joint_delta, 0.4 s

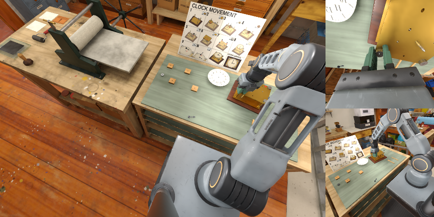R joints 4 39 97 0 44 157, 545 -32 100, 0 0 -100, 33 -94 0, 18. Torso joints 522. Base. Camera -3 191 729, 40 17 -90, 39 -92 0

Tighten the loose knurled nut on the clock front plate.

R500500500499500369515 B500500500
